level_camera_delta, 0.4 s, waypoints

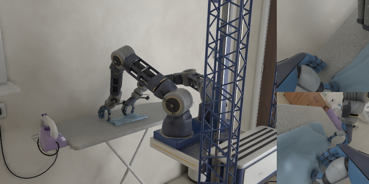R -69 598 1710, -9 100 0, -83 -7 -56, 31, tips 13 18 104, 18 61 105, 3 61 105, -11 61 103. L -216 602 1641, -7 99 7, 68 10 -73, 46, tips 13 -10 105, 17 -69 106, 3 -69 105, -10 -69 102. Camera 1498, 0 25 97, 100 0 0

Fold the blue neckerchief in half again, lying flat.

R496500497499500501519t500490500i500509500m500509500r500510500 L499502499500500500499t499499500i500500500m500500500r500500500
